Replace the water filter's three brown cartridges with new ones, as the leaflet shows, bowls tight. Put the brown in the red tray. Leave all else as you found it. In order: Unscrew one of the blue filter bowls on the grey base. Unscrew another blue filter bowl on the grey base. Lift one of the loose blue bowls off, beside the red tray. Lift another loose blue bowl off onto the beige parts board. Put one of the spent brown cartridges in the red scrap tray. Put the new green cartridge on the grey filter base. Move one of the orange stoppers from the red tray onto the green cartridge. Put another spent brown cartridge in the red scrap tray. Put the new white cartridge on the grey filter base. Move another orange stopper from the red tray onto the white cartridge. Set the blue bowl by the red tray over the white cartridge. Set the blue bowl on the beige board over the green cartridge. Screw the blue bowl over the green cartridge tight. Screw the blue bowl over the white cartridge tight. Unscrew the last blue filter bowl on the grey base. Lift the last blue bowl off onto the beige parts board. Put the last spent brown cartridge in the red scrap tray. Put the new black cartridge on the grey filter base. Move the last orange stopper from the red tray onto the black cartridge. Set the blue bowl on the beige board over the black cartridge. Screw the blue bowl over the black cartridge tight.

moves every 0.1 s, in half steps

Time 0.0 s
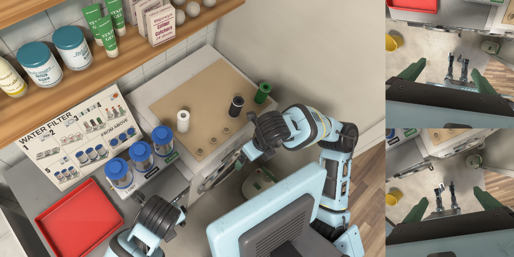C562 R560702329500600500583500556110e626684343 L490701275500600500583500556110e457683216

hold
R500494500 L500494500
R502480499e503480496 L502480499e503480496
R501462497e504460494 L503462496e505462493
R501448497501500502500e502450490 L503448496503500501500e506452495
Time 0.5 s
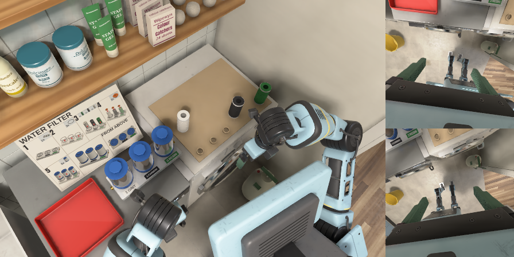C562 R560696329500600500583500556110e626679342 L491695274500600500583500556110e458679215

R501444497e499452489 L502444499e508452498
R500448500e498454492 L500448500e509454500
R500458500e499458494 L498458501e506458499
R499466503e503462496 L496466502e504462498
R497480504e504468500 L497480504497500499500e499466498
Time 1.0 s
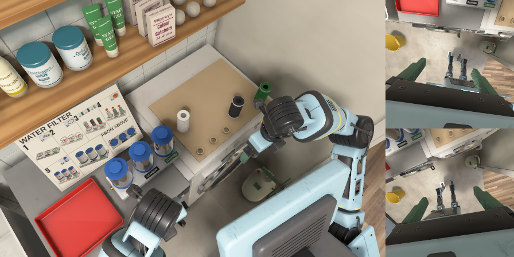C562 R560684329499600500583500556110e626668340 L490682274500600501583500556110e460667214

R497496504499500498500 L497496504
hold
hold
hold
hold
